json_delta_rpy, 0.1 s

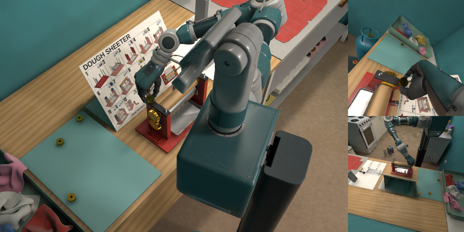R 389 -289 196, 0 0 -100, 44 90 0, 12, tips 15 29 124, 16 66 125, 6 45 70, -10 42 62, -22 41 56. Base. Camera -39 460 1220, 25 -55 -80, -91 -41 0

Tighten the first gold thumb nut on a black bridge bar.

{"arm": {"grip": 0.15, "thumb": {"thumb_x": -1.2, "thumb_y": -7.6, "thumb_z": 1.4}, "index": {"index_x": -1.0, "index_y": 7.2, "index_z": 1.4}}}
